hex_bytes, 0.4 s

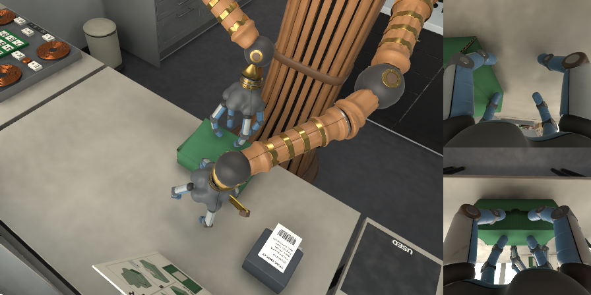R 112 751 669, -13 97 -19, 21 -16 -97, 74, tips 0 -47 177, 45 0 177, -1 47 177, -46 1 177. L 19 825 472, -22 93 28, 9 31 -95, 121, tips 0 70 179, 70 0 179, 1 -71 179, -70 0 179. Base. Camera 871, 7 78 63, 100 -10 0

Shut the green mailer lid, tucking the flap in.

85577F8AA96897280ABD680086E7F37858007E47F97837E487E7FC7E7800800800800800800602800800800800800800800800800800800800800800800
